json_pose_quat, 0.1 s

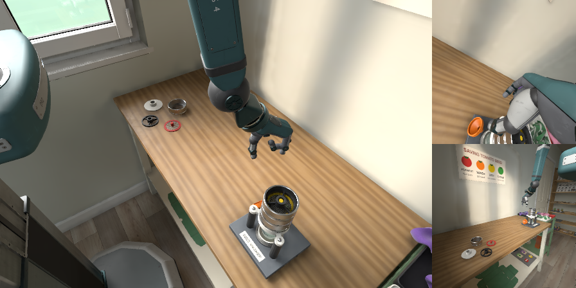R 563 -113 247, 0 1 -100, 97 -26 0, 39, tips 15 9 124, 15 84 126, 7 44 74. Camera 259 -436 718, 30 62 -72, 90 -43 0
{"arm": {"position": [0.563, -0.113, 0.247], "rotation": [0.001, -0.793, -0.609, -0.003], "gripper": 0.039, "thumb": [0.015, 0.009, 0.124], "index": [0.015, 0.084, 0.126], "middle": [0.007, 0.044, 0.074]}}

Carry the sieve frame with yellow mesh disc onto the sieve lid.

{"arm": {"position": [0.551, -0.161, 0.242], "rotation": [-0.002, -0.819, -0.574, -0.001]}}
